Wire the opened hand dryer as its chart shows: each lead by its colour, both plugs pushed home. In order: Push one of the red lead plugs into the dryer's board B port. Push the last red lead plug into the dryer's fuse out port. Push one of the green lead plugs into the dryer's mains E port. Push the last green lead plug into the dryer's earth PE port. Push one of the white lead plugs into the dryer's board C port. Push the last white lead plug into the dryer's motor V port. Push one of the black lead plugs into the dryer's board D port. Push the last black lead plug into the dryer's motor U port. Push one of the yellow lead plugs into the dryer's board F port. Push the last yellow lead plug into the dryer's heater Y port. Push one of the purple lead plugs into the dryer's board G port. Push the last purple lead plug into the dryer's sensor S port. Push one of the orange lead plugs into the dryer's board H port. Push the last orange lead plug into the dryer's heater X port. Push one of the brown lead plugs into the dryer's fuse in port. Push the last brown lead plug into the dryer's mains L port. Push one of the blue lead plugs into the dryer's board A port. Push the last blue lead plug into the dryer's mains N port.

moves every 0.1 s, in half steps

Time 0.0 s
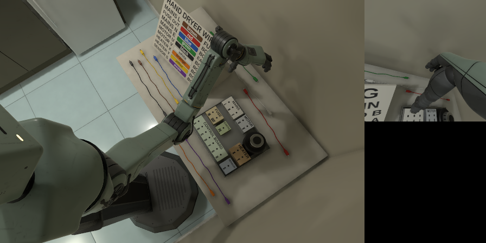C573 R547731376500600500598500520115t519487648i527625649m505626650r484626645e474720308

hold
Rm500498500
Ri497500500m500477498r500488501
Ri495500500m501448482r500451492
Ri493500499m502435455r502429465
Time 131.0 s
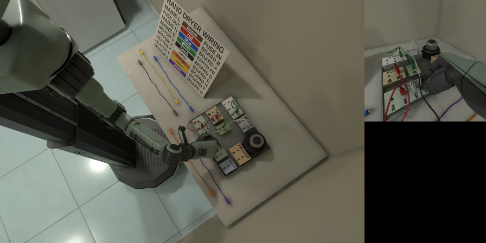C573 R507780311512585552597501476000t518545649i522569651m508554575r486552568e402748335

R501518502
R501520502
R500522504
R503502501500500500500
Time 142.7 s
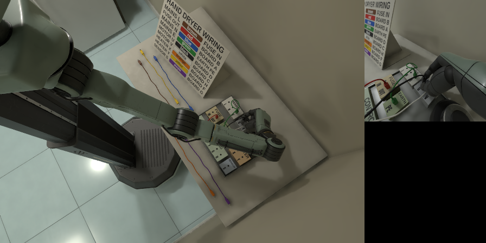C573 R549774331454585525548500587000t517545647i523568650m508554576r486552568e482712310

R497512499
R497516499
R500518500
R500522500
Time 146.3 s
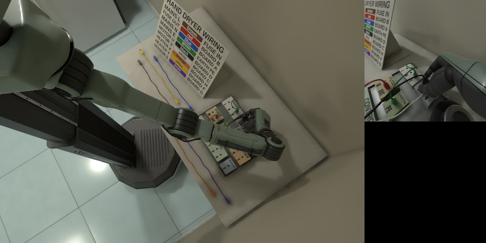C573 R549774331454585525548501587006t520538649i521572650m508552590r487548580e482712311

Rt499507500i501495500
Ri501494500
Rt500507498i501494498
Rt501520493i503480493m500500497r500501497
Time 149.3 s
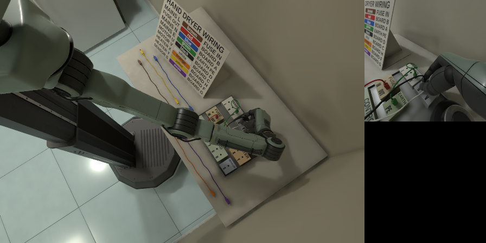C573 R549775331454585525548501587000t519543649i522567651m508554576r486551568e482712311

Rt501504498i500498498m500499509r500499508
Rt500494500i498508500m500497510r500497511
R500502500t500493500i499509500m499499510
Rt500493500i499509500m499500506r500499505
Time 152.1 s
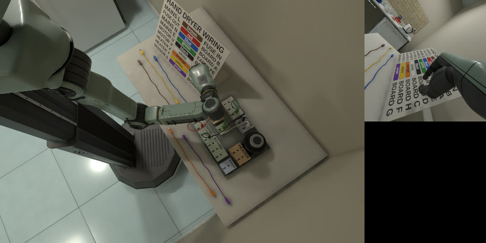C573 R495753380505584555458452577009t520536648i521576650m508552589r487549580e430746330

R410538560515464479500
R412536563515462479500
R417536563514462477500
R418536562514460477500
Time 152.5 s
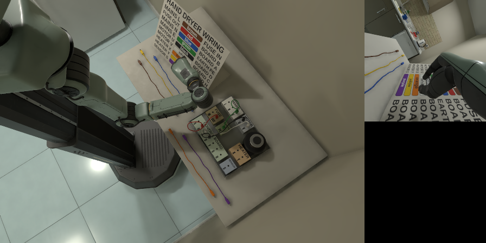C573 R479760392504578563434455560009t520536648i521576650m508552589r487549580e418748332

R417538560514460477500
R416538558515460479500
R416538554515458479500
R415538552514456477500
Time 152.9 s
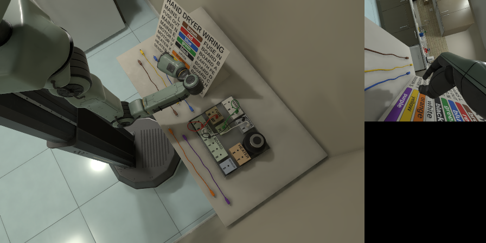C573 R459768407495570571410466527009t520536648i521576650m508552589r487549580e412748333

R416534554512456478500
R419532555512456478500
R420528556514456477500
R421524558512456478500
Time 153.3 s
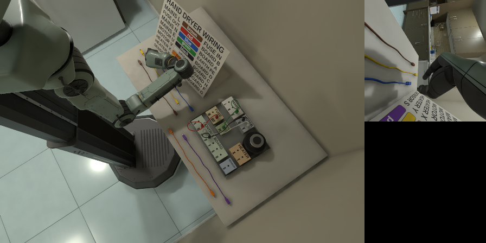C573 R440775420483566574402482493009t520536648i521576650m508552589r487549580e410748334

R423520559512456481500
R430516555513460483500
R438514545512466485500
R451512535510472489500
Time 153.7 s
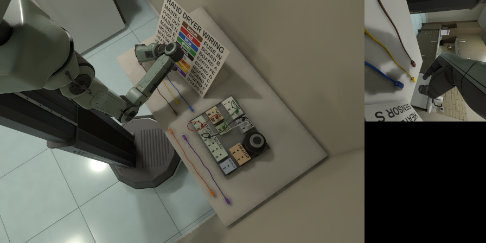C573 R426778431471562572406496465009t520536648i521576650m508552589r487549580e413748338

R465518524506480491500
R478520514504488495500
R488512507
hold
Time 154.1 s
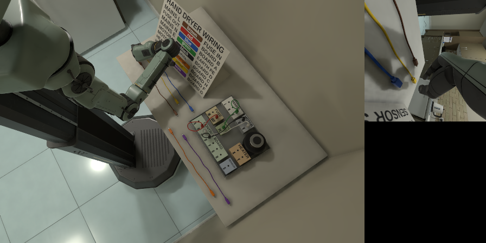C573 R421781434467562572409500458009t520536648i521576650m508552589r487549580e414748341

hold
R504520495
R506538494
R502538496
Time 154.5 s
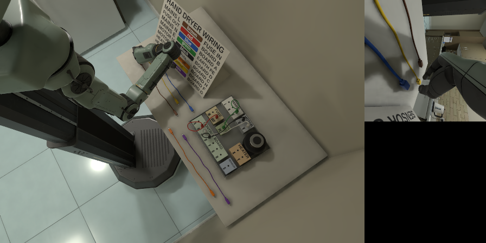C573 R422786433467561572409500458009t520536648i521576650m508552589r487549580e414748341

R499528498t500501500i500499500
R499516498t500504500i500496500
hold
R500504500499500498500t500504500i501495500
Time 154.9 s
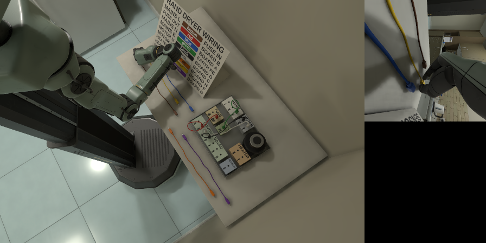C573 R422788433467561572409500458005t520540648i521575650m508552589r487549580e414748340

Rt500504500i501494500
Ri501494500
Rt500503500i501492499
Rt499504500i501491499
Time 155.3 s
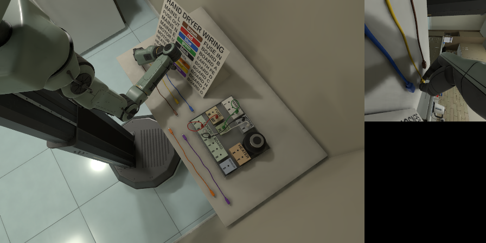C573 R422788433466561572409499458001t520543649i521573651m508552589r487549580e414748340

Ri502490499
Rt500499500i501494499
Rt502511496i503483494m500500498r500500498
Rt503524490i505471487m500500496r500500496
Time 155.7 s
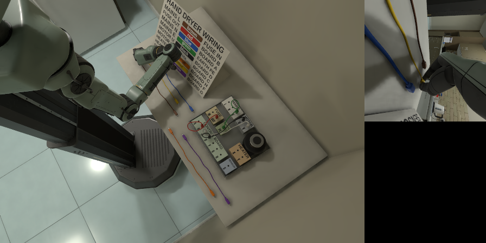C573 R422788433466561572409499458000t520545648i521571651m508552588r487549579e414748340

R501502502t504532486i507463482
R501502502m500500496r500500496
Rm501500496r500500497
Rr500500497
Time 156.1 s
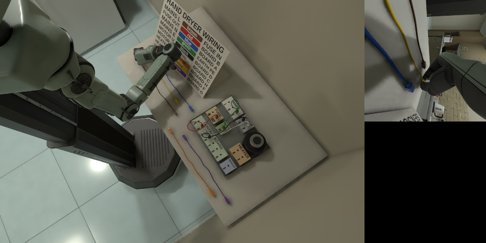C573 R422788433467561572409499458000t517546647i522570651m508553583r487549574e414748340

R500502500m500500496r500501497
Rm500500496r500501497
hold
Rm500500497r500501497
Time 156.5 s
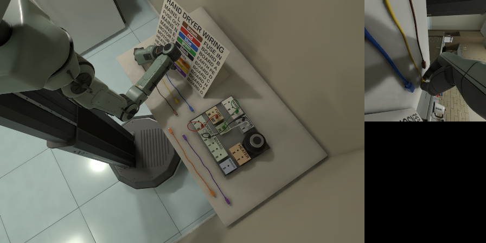C573 R422788433467561572409500458000t517546647i522570651m508553579r487550571e414748340

R500498500
R502480499500502500500t506530486m500501497r500501498
R506458494498504504500t506527488i506467485r500501498
R515448479493514511500t505520492i504474489m500501498
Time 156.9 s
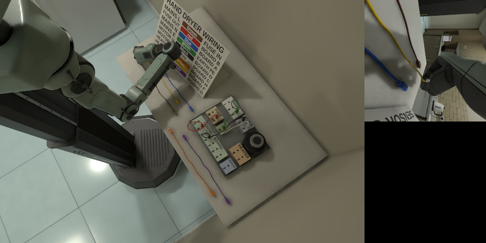C573 R422783432467562572409498460000t517547647i522570651m508553576r487551568e414748340

R525448464489526521500t504514495i503480492m500501498r500501498
R530446446486534530500t504518494i504477491m500501499
R534442437484540535500t504522492i505474489r500501500
R535436434485542537500t504526490i505471488m500500501
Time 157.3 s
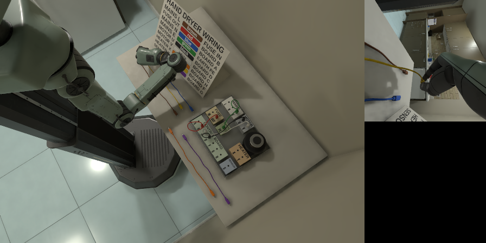C573 R430770419473563573405473489000t518545648i521569651m508555575r487552567e409749333

R536432436488542538500t505529488i506468486r500500501
R538430436490544537500t505532485i507466483
R540430435491544536500
R544434433493542535500i506466483
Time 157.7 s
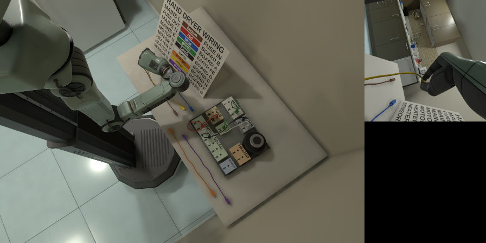C573 R439754405481562576417448521000t517546648i521569651m508554576r487552567e400748328

R546438434494540532500t506531486
R547438436494542532500
R548440437492542533500
R548442437492540533500
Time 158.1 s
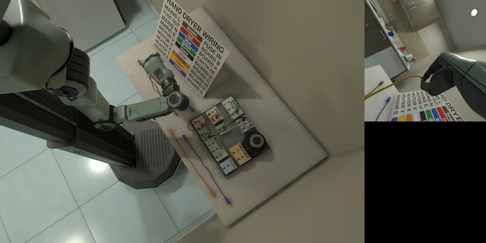C573 R448742392488562577439434544000t517546648i522569651m508554576r487552567e395748330

R549446435494540532500
R549446430497540530500
R545440428499538529500
R539438427501536528500
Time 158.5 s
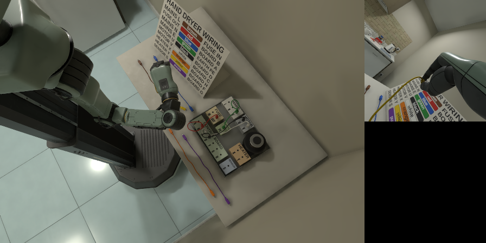C573 R459730377497563578471425559000t517546648i522569651m508554576r487552567e396748334

R531440425502534527500
R525442422503532524500
R520442417505530523500
R517444412506530522500
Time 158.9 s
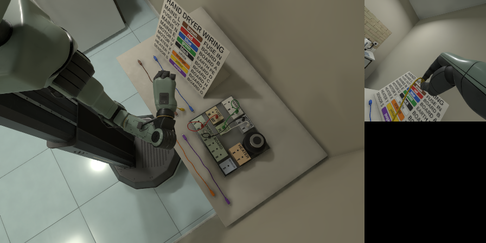C573 R465715357506560580504420560000t517546648i522569651m508554576r487552567e402748334

R514450409507530524500
R512456406506530525500
R518466402505530527500
R526476397504532530500
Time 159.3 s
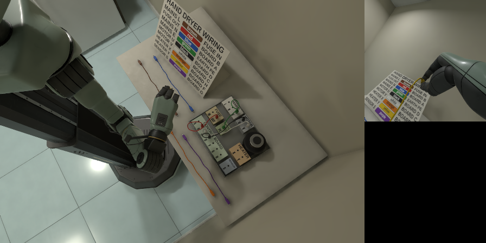C573 R468707338513558580529421553000t517546648i522569651m508554576r487552567e410748327

R534486395504534530500
R539494392504536530500
R543502387503538528500
R546508380500540526500
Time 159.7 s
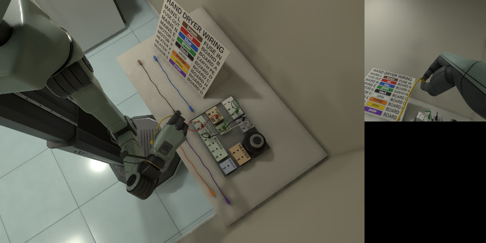C573 R477705311522560577562430536000t516546647i522569651m508554576r487552567e416747315

R540510374496544524500
R533510370493546523500
R523506369492546521500
R514502367492544521500
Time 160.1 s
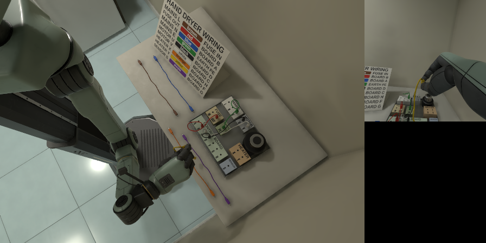C573 R484707282535567565581443514000t516546647i522569651m508554576r487552567e418743301

R505498370492540521500
R499496376495536519500
R495494385498532520500
R491494393501530521500
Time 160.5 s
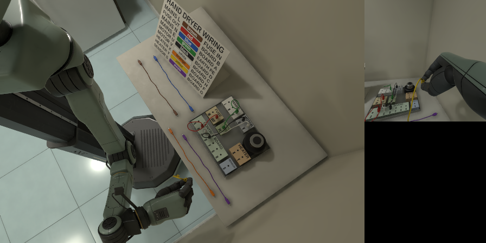C573 R483707256539574555590457493000t516546647i522569651m508554576r487552567e419738287

R488502400503528520500
R482516406503528520500
R479540419501526521500
R475562433499524522500t508532486i506467484
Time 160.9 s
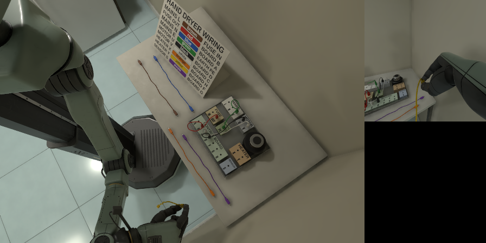C573 R480711238539577551592469477000t515546647i522569651m508554576r487552567e417733278

R478578457499520522500
R484588482499516522500
R499594510501512521500
R516594534503508520500
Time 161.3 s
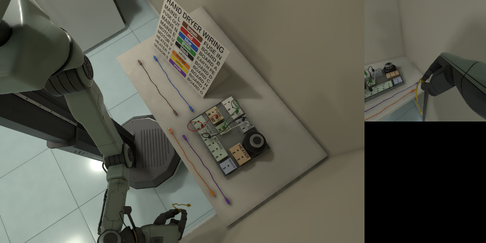C573 R477732235531582548592486464000t515546647i522569651m508554576r487552567e416737284

R534588566503504517500
R548582593504500514500
R560568609506498510500
R567554616507496507500
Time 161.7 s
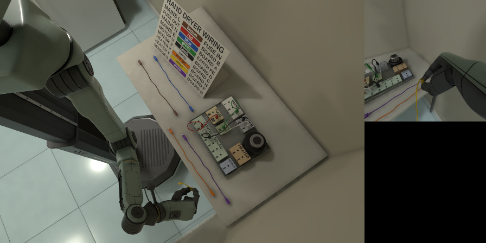C573 R486748252524583551593496464000t515546647i522569651m508554576r487552567e417744302

R564548620507498503500
R558548622506498501500
R557548623506500501500
R557544623507502500500
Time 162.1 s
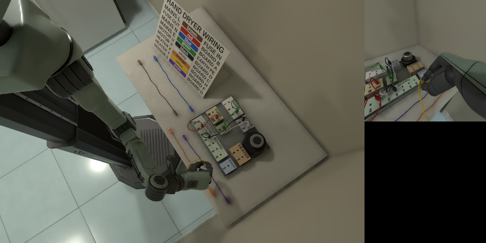C573 R502760282520581555594501465000t515546647i522569651m508554576r487552567e414748320

R553542613
R545542597502502496500
R533544573502504496500t508531487i506465483
R523546549502504496500
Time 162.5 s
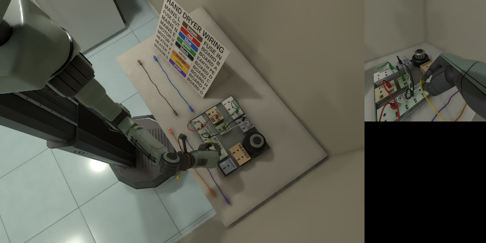C573 R510770302521580556593501464000t515546647i522569651m508554576r487552567e407749331

R510542524
R501536506
R501522497t508530487i505467484
Rt508524491i504473488m500500499r500500499
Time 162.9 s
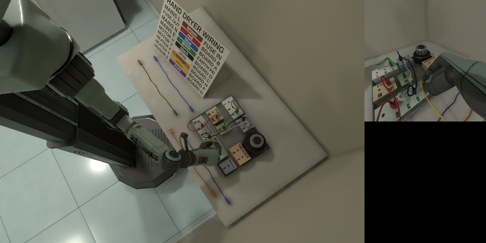C573 R511776303522579557593500464000t514546647i523568651m508554576r487552567e405749333

R500500500t507516495i502481493r500501499
Rt507514496i502483494r500500499
hold
Rm500500501r500500501
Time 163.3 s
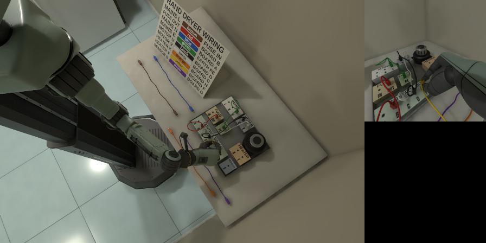C573 R511776304522579557593500464000t515544648i522568651m508554575r487552566e404749333

hold
hold
hold
hold
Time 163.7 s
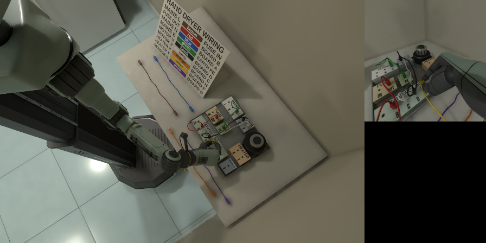C573 R511776304522579557593500464000t515544648i522568651m508554576r486552567e404749333

hold
hold
hold
hold
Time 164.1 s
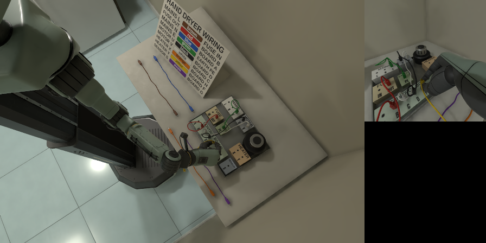C573 R511776304522579557593500464000t515544648i522568651m508554576r486552567e404749333

hold
hold
hold
hold
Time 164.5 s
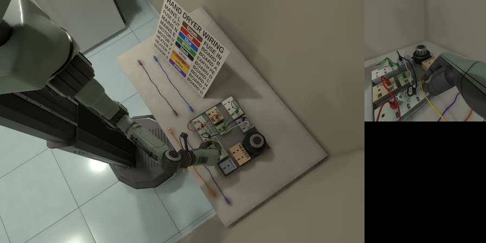C573 R511776304522579557593500464000t515544648i522568651m508554576r486552567e404749333

R500500500501500502500
R500498500502500508500
R502498499505500516500
R503500501505500520500
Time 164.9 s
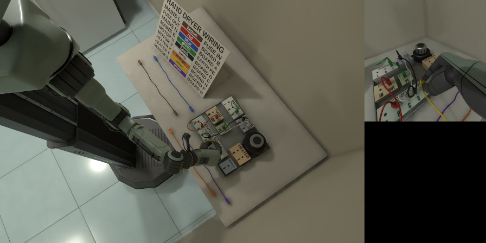C573 R511776304518579558593506464000t515544648i522568651m508554576r486552567e407749331

R503502501504500518500t505518495i503480493r500499500
R503504501503500512500t506516495i503482494
R500508500
R498510501t506517495
